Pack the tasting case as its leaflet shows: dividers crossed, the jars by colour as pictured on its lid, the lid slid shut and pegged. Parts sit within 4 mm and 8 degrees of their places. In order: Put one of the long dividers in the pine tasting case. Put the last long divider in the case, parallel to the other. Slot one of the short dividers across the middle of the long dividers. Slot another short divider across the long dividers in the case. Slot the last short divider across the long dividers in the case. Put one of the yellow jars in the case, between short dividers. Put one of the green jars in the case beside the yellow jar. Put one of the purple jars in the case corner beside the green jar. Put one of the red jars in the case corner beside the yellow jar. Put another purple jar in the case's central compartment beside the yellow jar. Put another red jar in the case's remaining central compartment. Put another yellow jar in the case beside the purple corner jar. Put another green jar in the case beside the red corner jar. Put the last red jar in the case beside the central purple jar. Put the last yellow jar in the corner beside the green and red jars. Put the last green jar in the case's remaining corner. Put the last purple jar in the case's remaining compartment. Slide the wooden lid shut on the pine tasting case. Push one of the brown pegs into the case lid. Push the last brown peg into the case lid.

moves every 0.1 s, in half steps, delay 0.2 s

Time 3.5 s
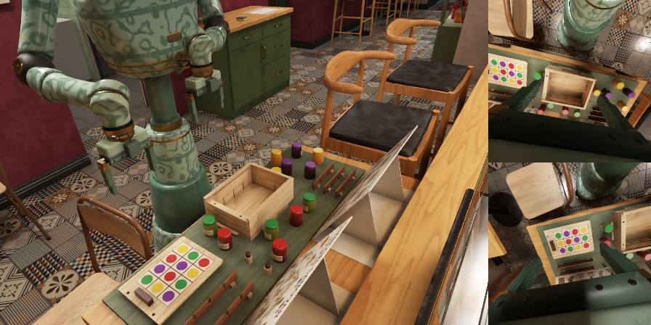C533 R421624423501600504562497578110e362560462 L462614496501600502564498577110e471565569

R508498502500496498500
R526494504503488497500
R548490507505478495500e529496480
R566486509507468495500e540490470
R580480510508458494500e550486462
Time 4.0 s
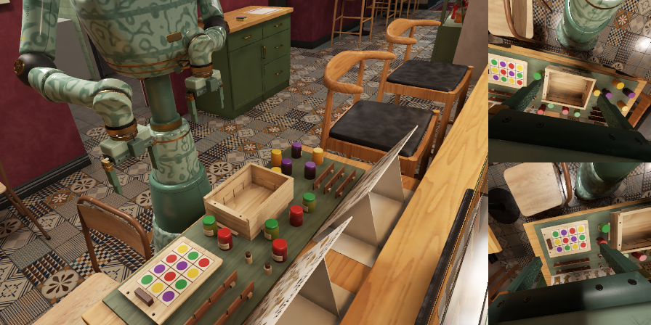C533 R427623424502600506555494583110e365559460 L462614496501600502564498577110e471565569

R590472510506450491500e559480458
R596462509507444489500e566472453
R597452506506438491500e573462449
R595446499504436493500e575454447
R586438491499436494500e574444447
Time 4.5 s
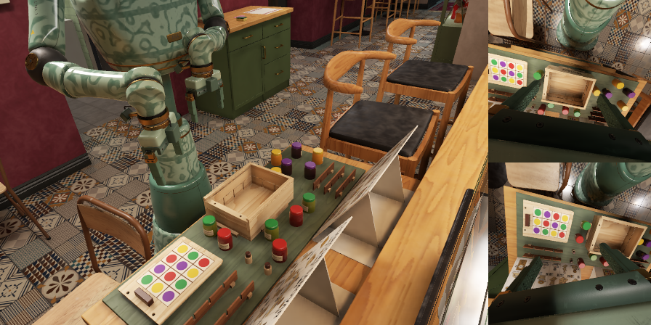C533 R450615426504599514510486599110e382553448 L462614496501600502564498577110e471565569

R578430481497436493500e569432448
R566426470497438495500e566424453
R554422461494444499500e561420458
R543418454492450500500e552418462
R534416450492456500500e542418468
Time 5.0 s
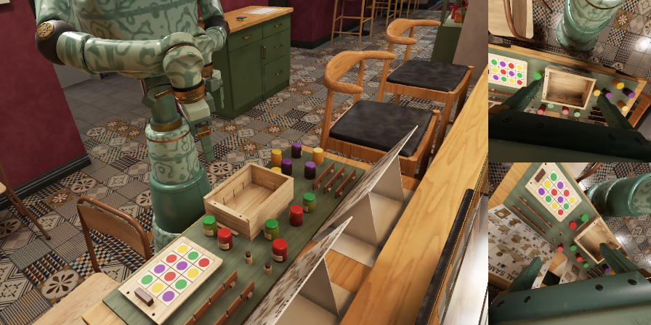C533 R468599420501599513458488590110e397539437 L462614496501600502564498576110e471565569

R524418448492462500500e532422475
R518422449490466500500e525430481
R511430453490474500500e520436484
R507440461494480501500e514448491
R503452470496486501500e512458492
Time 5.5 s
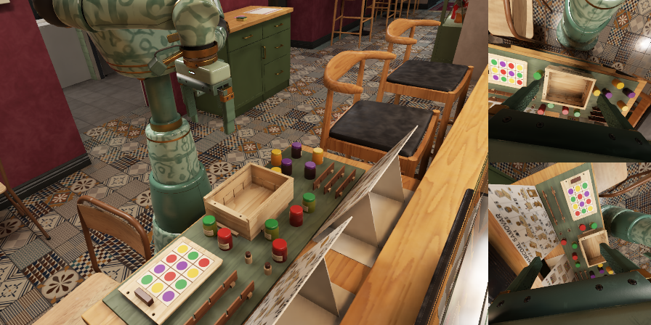C533 R476576405497600504426495568110e409515428 L462614496501600502564498576110e471565569

R502470482496492499500e506472493
R500484490496496499500
hold
R500498502500500500500
hold
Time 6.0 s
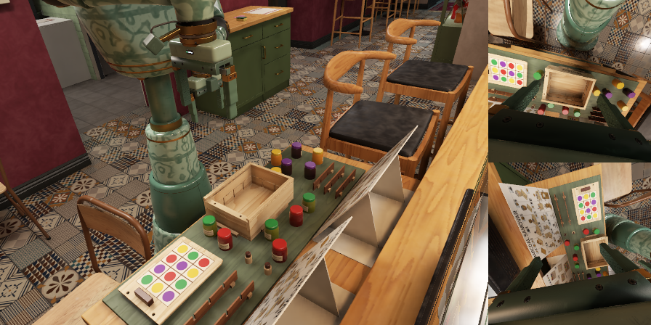C533 R476569400496600500422497562110e410509427 L462614496501600502564498577110e471565569

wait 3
L504500501500502500500
L514502503502510498500
L527506506504518499500
L543508510504528499500
L560508514506536499500e555484502
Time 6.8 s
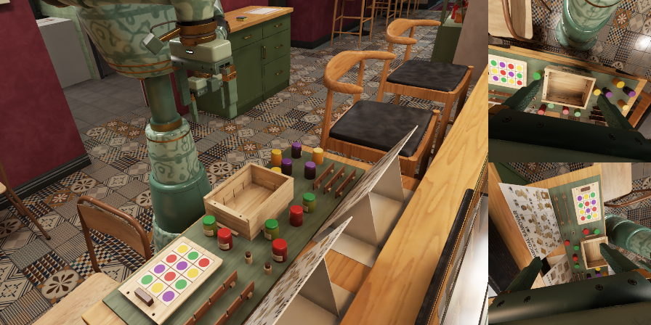C533 R476569400496600501422497562110e410509427 L464614496501600502567497574110e472565568

L577506515509544498500e568476499
L594502519511550498500e574470500
L609498525512554501500e579464504
L623488528514556503500e585454505
L633478530513556505500e587446507
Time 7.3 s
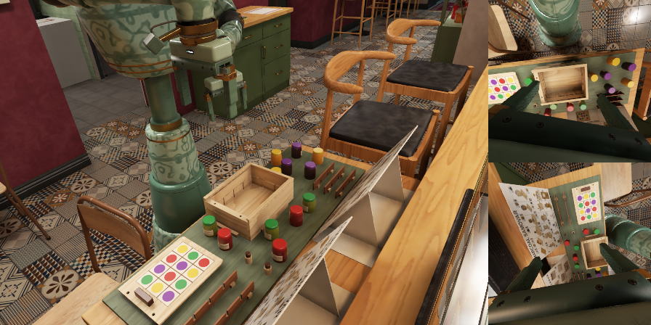C533 R476569400496600501422497562110e410509427 L481616500504600509588492546110e486560569

L642466534511554507500e586438511
L645454537508552508500e582430517
L647440539506550510500e578424520
L646428543504550511500e573420523
L634420543500546510500e564422527
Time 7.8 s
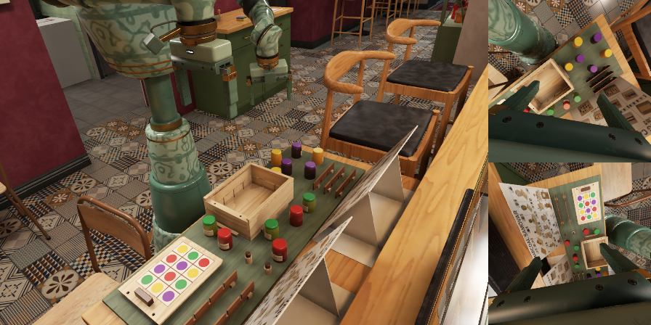C533 R476569400496600501422497562110e410508427 L521608510506598517599496491110e513541572

L626414543496540509500e555422531
L614412540492536508500e544426532
L602412539488534508500e538430533
L588418538487530505500e529438535
L572426535487524501500e524444530
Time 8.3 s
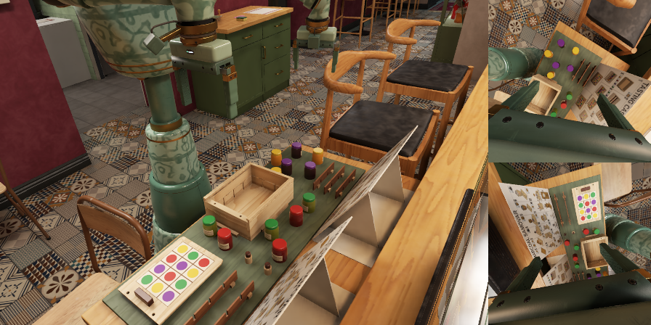C533 R476569400496600501422497562110e410509427 L553588520503599513590503457110e525524578

L557434527488520499500e517456524
L542450522492516500500e511466517
L529464517494512501500
L514480509496506499500
L503492503498502500500
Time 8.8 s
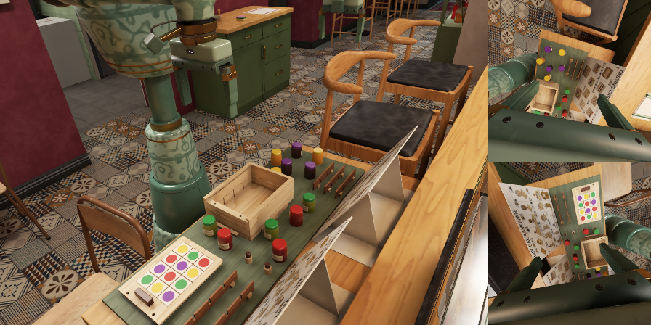C533 R476569400496600501422497562110e410509427 L572570528502600501578500438110e531511585

hold
hold
hold
hold
hold
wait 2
